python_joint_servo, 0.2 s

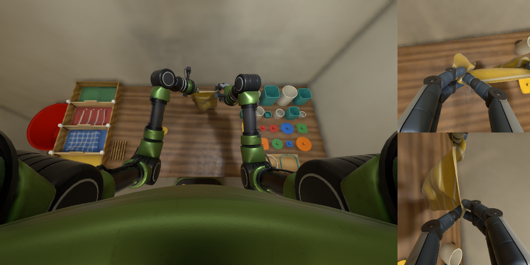R joints -5 5 110 16 -107 -4, 586 -102 275, 70 37 -62, 66 0 75, 0, tips 0 -5 146, 12 3 148, -12 4 147. L joints -12 9 106 41 -87 85, 588 38 277, 49 -12 -86, -24 -97 0, 0, tips 0 7 146, 12 -5 148, -12 -4 147. Torso joints 784. Base. Head 0 69. Camera 90 -1 963, 36 0 -93, 0 -100 0
right.servo_j([-0.093, 0.090, 1.921, 0.285, -1.860, -0.068])
right.gripper.move(0.000)
right.move_thumb(0.000, -0.005, 0.146)
right.move_index(0.012, 0.003, 0.148)
right.move_middle(-0.012, 0.004, 0.147)
left.servo_j([-0.204, 0.155, 1.848, 0.721, -1.519, 1.477])
left.gripper.move(0.000)
left.move_thumb(0.000, 0.007, 0.146)
left.move_index(0.012, -0.005, 0.148)
left.move_middle(-0.012, -0.004, 0.147)
torso.move(0.784)
base.move(0.000, 0.000, 0.000)
head.move(0.000, 1.200)

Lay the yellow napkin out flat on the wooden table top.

right.servo_j([-0.154, 0.076, 1.871, 0.272, -1.783, -0.030])
right.move_thumb(0.000, 0.008, 0.140)
right.move_index(0.012, -0.007, 0.142)
right.move_middle(-0.012, -0.006, 0.142)
left.servo_j([-0.155, 0.116, 1.828, 0.736, -1.494, 1.418])
left.move_thumb(0.000, -0.007, 0.140)
left.move_index(0.012, 0.007, 0.142)
left.move_middle(-0.012, 0.006, 0.142)
head.move(0.000, 1.199)
